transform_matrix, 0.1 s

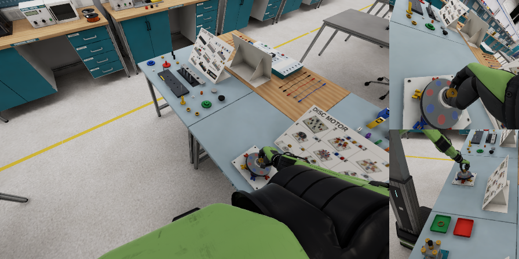R 262 -467 104, -1 1 -100, 86 -51 -1, 20, tips 15 28 124, 24 63 125, 6 62 125, -10 42 57. Base. Head -22 56. Camera 116 -27 840, 52 -21 -83, -38 -93 0
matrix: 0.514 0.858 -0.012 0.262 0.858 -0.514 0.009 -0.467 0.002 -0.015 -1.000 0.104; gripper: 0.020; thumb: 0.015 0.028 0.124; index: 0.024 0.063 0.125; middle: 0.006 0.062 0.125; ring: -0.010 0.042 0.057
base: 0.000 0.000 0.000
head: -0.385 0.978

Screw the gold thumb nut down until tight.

matrix: 0.649 0.761 -0.010 0.262 0.761 -0.648 0.011 -0.468 0.002 -0.015 -1.000 0.105; gripper: 0.005; thumb: 0.017 0.050 0.117; index: 0.022 0.054 0.123; middle: 0.006 0.053 0.122; ring: -0.010 0.042 0.056
head: -0.387 0.978
